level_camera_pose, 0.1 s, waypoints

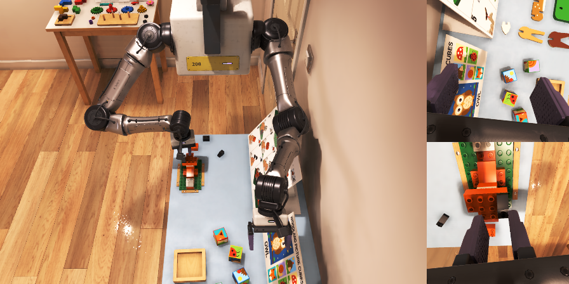R -146 1143 893, 0 100 -1, -99 0 -14, 28. L 141 978 417, 0 82 -57, -100 0 0, 94. Base. Camera 1285, -2 77 64, 100 2 0
R463786473500600499401500486028 L535745354500582443400500500094 B500500500

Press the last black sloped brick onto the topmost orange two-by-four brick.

R467785475500600500405500469028
